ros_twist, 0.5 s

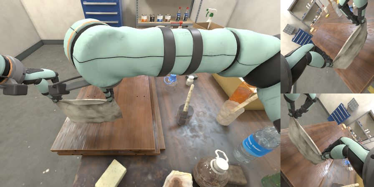R 475 84 226, 0 0 -100, 98 21 0, 0, tips 13 34 106, 19 44 106, 5 41 106. L 475 236 226, 0 0 -100, -98 21 0, 0, tips 12 -33 105, 18 -41 105, 5 -40 105. Camera 220 0 481, 73 -2 -69, -2 -100 1

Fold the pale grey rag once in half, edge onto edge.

right_twist: {linear: {x: 0.027, y: 0.000, z: -0.055}, angular: {x: 0.00, y: 0.00, z: 0.00}}
right_gripper: {position: 0.000}
right_thumb: {thumb_x: 0.000, thumb_y: 0.000, thumb_z: 0.000}
right_index: {index_x: 0.000, index_y: 0.000, index_z: 0.000}
right_middle: {middle_x: 0.000, middle_y: 0.000, middle_z: 0.000}
left_twist: {linear: {x: 0.028, y: 0.000, z: -0.054}, angular: {x: 0.00, y: 0.00, z: 0.00}}
left_gripper: {position: 0.000}
left_thumb: {thumb_x: 0.000, thumb_y: 0.000, thumb_z: 0.000}
left_index: {index_x: 0.000, index_y: 0.000, index_z: 0.000}
left_middle: {middle_x: 0.000, middle_y: 0.000, middle_z: 0.000}
